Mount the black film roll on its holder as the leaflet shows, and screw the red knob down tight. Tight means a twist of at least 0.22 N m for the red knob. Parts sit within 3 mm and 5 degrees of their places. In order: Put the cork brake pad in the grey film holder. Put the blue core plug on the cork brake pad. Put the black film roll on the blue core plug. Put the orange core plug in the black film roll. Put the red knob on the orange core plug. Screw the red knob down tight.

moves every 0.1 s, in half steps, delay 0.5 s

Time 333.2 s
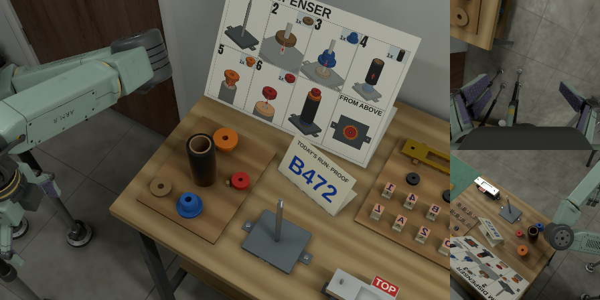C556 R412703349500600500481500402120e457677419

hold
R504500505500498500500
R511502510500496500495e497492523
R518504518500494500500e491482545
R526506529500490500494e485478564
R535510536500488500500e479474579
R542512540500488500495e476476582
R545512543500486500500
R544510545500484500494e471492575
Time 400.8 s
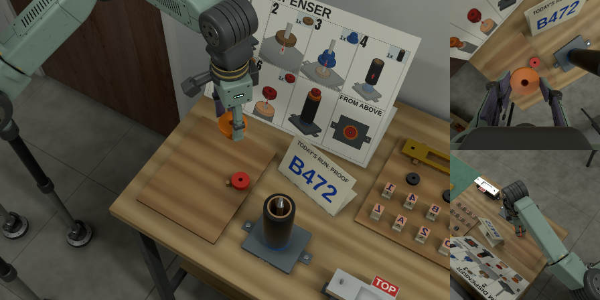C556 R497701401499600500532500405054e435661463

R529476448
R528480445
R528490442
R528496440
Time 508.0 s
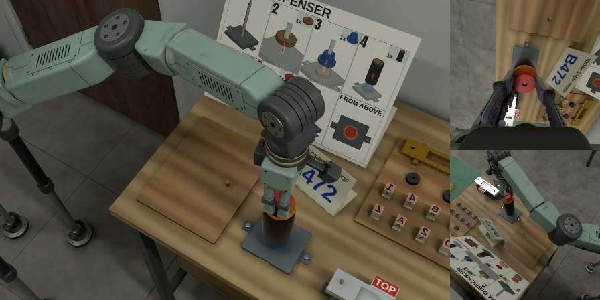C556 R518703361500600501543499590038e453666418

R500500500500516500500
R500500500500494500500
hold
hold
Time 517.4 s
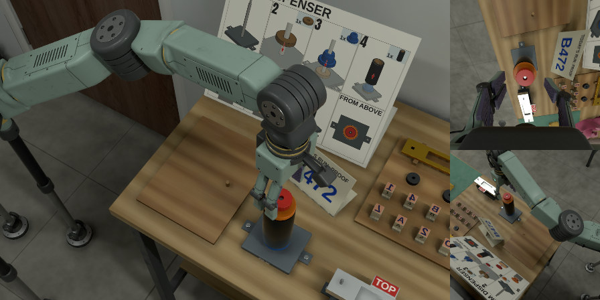C556 R518695361500600501569499573077e452664415

R443490498
R445492498501500503515
R445492498
R445492497
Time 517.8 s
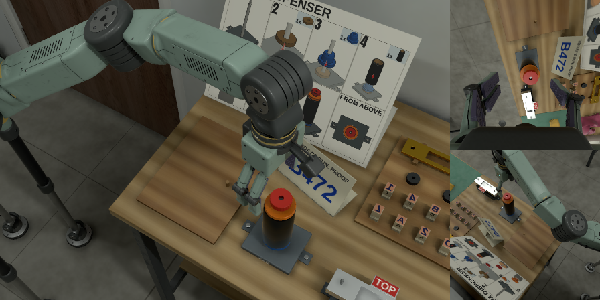C556 R511689361501600501569499573098e450660417

R452492498
R456492498
R467494499
R478496500
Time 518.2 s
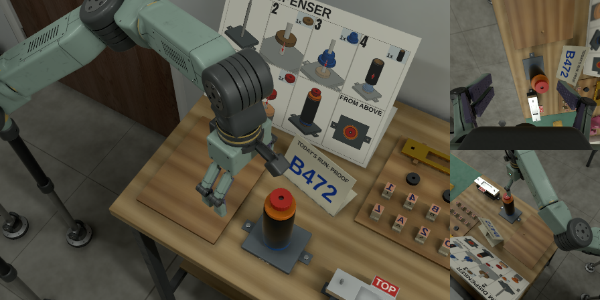C556 R499687360501600501569499572117e448657426

R490498502
R497498501
hold
hold
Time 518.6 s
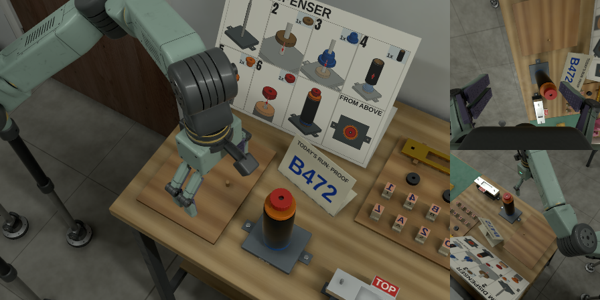C556 R489685359500600501569499573120e445655432

hold
hold
hold
hold
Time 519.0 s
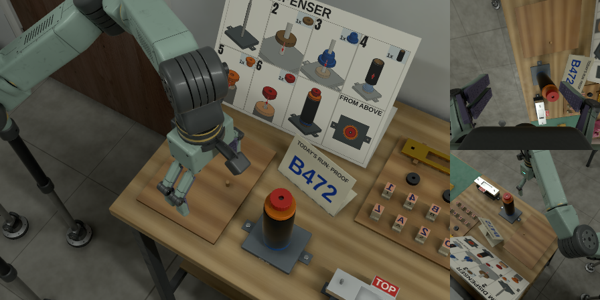C556 R487685360500600501569499573120e445654433

hold
hold
hold
hold
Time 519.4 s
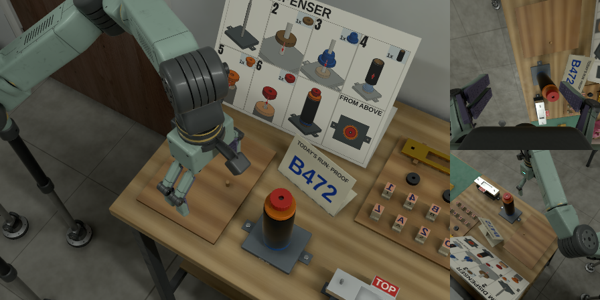C556 R487685359500600501569499573120e445654433

hold
hold
hold
hold
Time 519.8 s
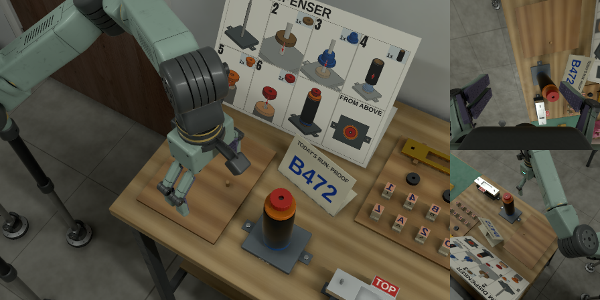C556 R487685359500600501569499573120e445654433

done
